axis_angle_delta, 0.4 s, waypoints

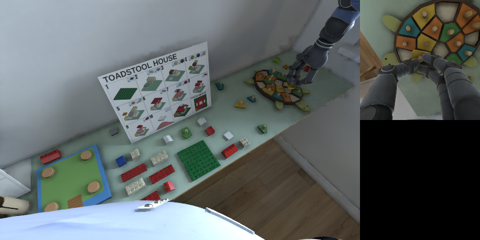R 847 -409 81, -1 0 -100, 94 33 -1, 0, tips 0 -12 176, 15 14 178, -15 5 176. Base. Camera 127 10 613, 56 13 -82, 22 -97 -1

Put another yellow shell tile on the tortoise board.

position: 0.5 -0.5 -2.1; rotation: -0.19 -0.21 -0.96 2.3; thumb: 0.0 0.6 -0.2; index: 0.0 -0.9 -0.3; middle: 0.0 0.0 0.0
base: 0.0 0.0 0.0
